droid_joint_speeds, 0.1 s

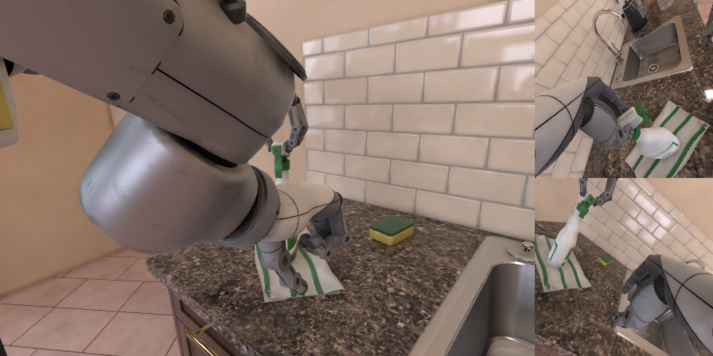R joints 78 62 -97 103 -144 10 -124, 629 -125 1079, 23 25 -94, 64 69 34, 23, tips 14 23 134, 16 78 136, 7 47 80, -11 44 71. L joints 48 49 -48 128 38 -92 60, 604 162 1173, 0 6 -100, -98 21 1, 19, tips 16 -35 133, 25 -70 135, 6 -70 134, -11 -71 132. Torso joints 918. Camera 596 -445 1284, -3 96 -28, 100 1 -7

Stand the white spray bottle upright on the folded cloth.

[0.01, -0.01, -0.01, -0.01, 0.00, -0.01, 0.00, 0.78, 0.000, 0.000, 0.000, 0.000, 0.000, 0.000, 0.000, 0.000, 0.000, 0.000, 0.000, 0.000, 0.00, 0.00, 0.00, -0.01, 0.00, 0.01, 0.00, 0.94, 0.009, 0.054, 0.011, 0.001, -0.036, 0.006, 0.003, -0.025, 0.005, 0.000, -0.010, 0.001, 0.000]
